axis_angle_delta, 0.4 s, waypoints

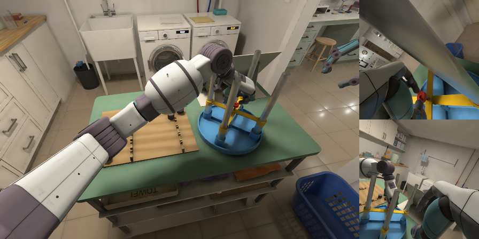R 698 -434 352, 11 38 -92, 75 57 33, 41, tips 21 27 153, 30 88 155, 6 89 154. L 767 -181 161, 26 -3 -97, -6 100 -5, 10, tips 24 -36 134, 27 -75 135, 9 -56 79. Base. Head 6 46. Camera 199 8 618, 69 7 -72, 10 -99 0

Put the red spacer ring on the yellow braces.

right position: 0.0 0.0 0.0; thumb: 0.0 0.0 0.0; index: 0.0 0.0 0.0; middle: 0.0 0.0 0.0
left position: 0.1 -0.2 -0.9; rotation: 0.49 -0.87 0.00 1.3; gripper: 0.0; thumb: 0.0 -0.4 -0.2; index: 0.1 0.5 -0.2; middle: 0.0 0.0 0.0
base: 0.0 0.0 0.0
